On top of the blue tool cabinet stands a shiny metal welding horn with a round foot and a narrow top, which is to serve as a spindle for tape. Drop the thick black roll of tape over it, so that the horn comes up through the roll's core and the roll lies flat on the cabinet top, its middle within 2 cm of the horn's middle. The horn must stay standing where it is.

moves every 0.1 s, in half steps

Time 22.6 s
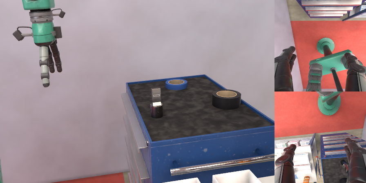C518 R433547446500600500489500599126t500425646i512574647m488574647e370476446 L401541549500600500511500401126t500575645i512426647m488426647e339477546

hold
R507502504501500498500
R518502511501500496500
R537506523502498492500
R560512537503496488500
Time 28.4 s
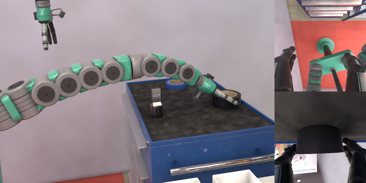C518 R584604529577558525469500595118t500432646i512567647m488567647e470559491 L401541549500600500511500401126t500575645i512426647m488426647e339477546

Rt500503500i500496500m500496500
Rt500503500i500496500m500496500
Ri500496500m500496500
Rt500499500
Rt500498500i500501500m500496500
Rt500507501i500497500
Rt500519503i500488502m500489502
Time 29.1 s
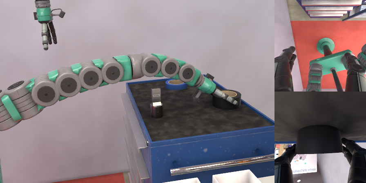C518 R584604528577558525469500595109t500435646i512561647m488560647e470559491 L401541549500600500511500401126t500575645i512426647m488426647e339477546

Rt500529502i500479502m500481502
Rt500529502i500478502m500477502
Rt500530501i500476501m500476501
R500492500
R500480500
R494458498
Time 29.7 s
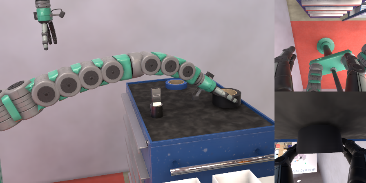C518 R583602528577559525469500595106t500437646i512560647m488559647e470558491 L401541549500600500511500401126t500575645i512426647m488426647e339477546

R486436496
R471420492e474436483
R454418488e456412480
R441428482
R432438482 L500500500
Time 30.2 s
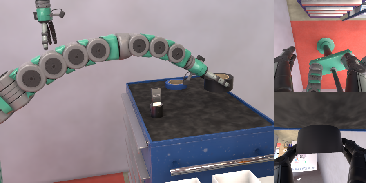C518 R572583525578558525469500595106t500437646i512560647m488559647e460539488 L401541549500600500511500401126t500575645i512426647m488426647e339477546

R427452478
R420456481499498502500
R412462480
R407466477
R397474474
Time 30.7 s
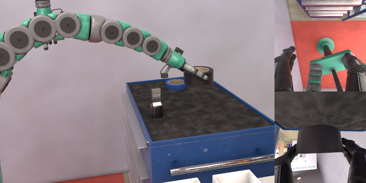C518 R549573519578558526468500595106t500437646i512560647m488559647e439517484 L401541549500600500511500401126t500575645i512426647m488426647e339477546

R391476473
R389482472
R389486472
R391492475499500504500
R401494475
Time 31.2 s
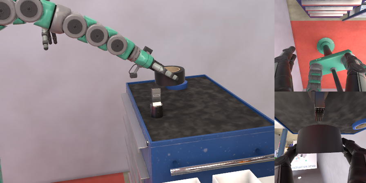C518 R520570512578557526469500595106t500437646i512560647m488559647e414503477 L401541549500600500511500401126t500575645i512426647m488426647e339477546

R418494480
R442498486
R465502491
R486498496
hold
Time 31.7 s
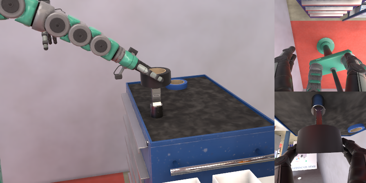C518 R509570509577559525469500595106t500437646i512560647m488559647e402499474 L401541549500600500511500401126t500575645i512426647m488426647e339477546

hold
hold
R498510499
R499524498
R499544498
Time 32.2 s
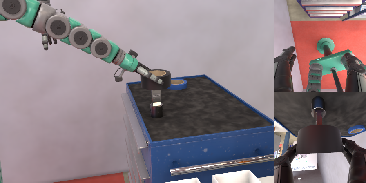C518 R509573508577559525469500595106t500437646i512560647m488559647e403499474 L401541549500600500511500401126t500575645i512426647m488426647e339477546

R498560499
R498572499499500502500
R500572500
R500570500
R498568499
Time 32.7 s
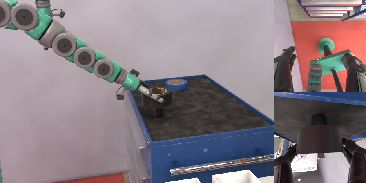C518 R509592508577559525469500595106t500437646i512560647m488559647e410508475 L401541549500600500511500401126t500575645i512426647m488426647e339477546

R498562499
R498552499499500502500
R500538500
R500530500
R499520502
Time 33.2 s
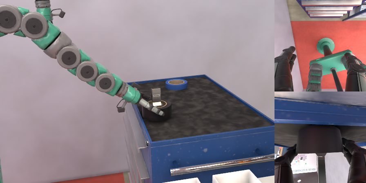C518 R508604508576560525469500595106t500437646i512560647m488559647e415514477 L401541549500600500511500401126t500575645i512426647m488426647e339477546

R500510500
R500502500
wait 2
R500502500t500515501i500488501m500488501
Rt500501500i500500501m500500501
Rt500499500i500501500m500501500
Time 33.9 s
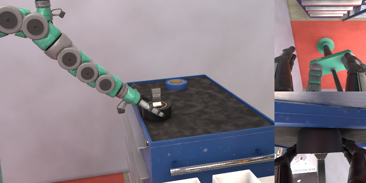C518 R508605508576560525468500595109t500435646i512561647m488561647e416515477 L401541549500600500511500401126t500575645i512426647m488426647e339477546

Rt500499500i500502500m500502500
Rt500499501i500502500m500501500
R500500500t500498500i500502500m500502500
Rt500493500i500508500m500508500
Ri500510500m500510500
Rt500494500m500509500
hold
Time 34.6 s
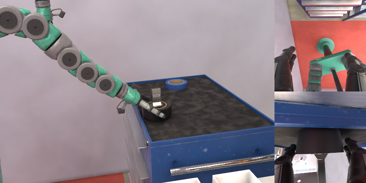C518 R508605508576560525469500595126t500426646i512574647m488574647e416515477 L401541549500600500511500401126t500575645i512426647m488426647e339477546

Ri500501500m500501500
hold
R498496499
R492488498
R481474493
R470458490
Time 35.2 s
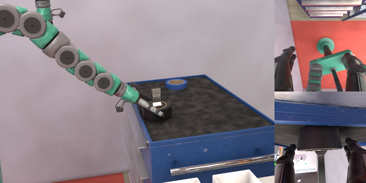C518 R507603508576560525469500595126t500425646i512574647m488573647e413513476 L401541549500600500511500401126t500575645i512426647m488426647e339477546

R456442486
R441432482
R432430477
R430428477
R435440478
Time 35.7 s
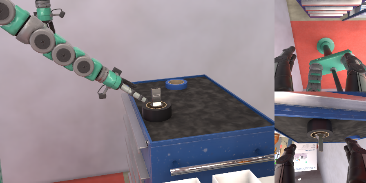C518 R493586503577559525469500595126t500425646i512574647m488573647e393501470 L401541549500600500511500401126t500575645i512426647m488426647e339477546

R446454483
R464472488
R481486495
R492496498
hold
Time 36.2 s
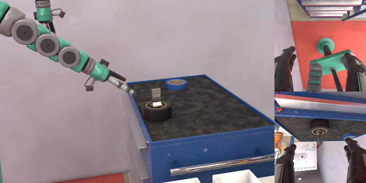C518 R482577500576559525469500595126t500425646i512574647m488574647e382497467 L401541549500600500511500401126t500575645i512426647m488426647e339477546

hold
hold
hold
hold
hold
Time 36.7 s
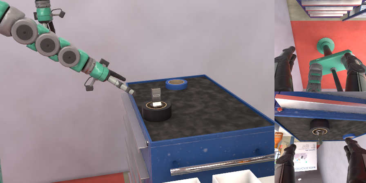C518 R482577500576560525469500595126t500425646i512574647m488574647e382497467 L401541549500600500511500401126t500575645i512426647m488426647e339477546

hold
hold
hold
hold
hold
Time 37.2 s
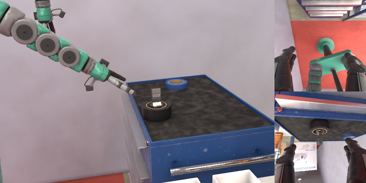C518 R482577500576560525469500595126t500425646i512574647m488574647e382497467 L401541549500600500511500401126t500575645i512426647m488426647e339477546

done
